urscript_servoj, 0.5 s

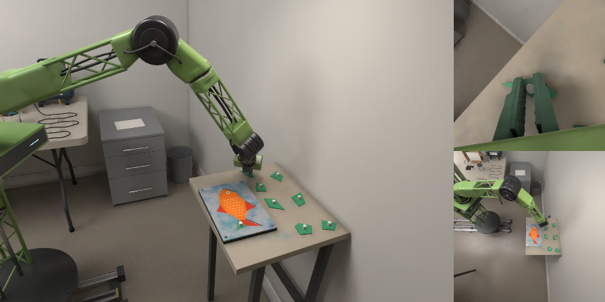R joints -8 64 81 59 40 59, 1015 260 8, 9 57 -82, 99 -17 0, 13. Torso joints 735. Base. Camera 932 -793 695, -1 87 -49, 100 5 6
servoj([-0.1313, 1.1141, 1.4190, 1.0279, 0.6952, 1.0250])
rq_move(224)
set_torso([0.735])
set_base([0.000, 0.000, 0.0000])

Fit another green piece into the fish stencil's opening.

servoj([-0.1314, 1.1136, 1.4206, 1.0302, 0.6931, 1.0251])
rq_move(255)
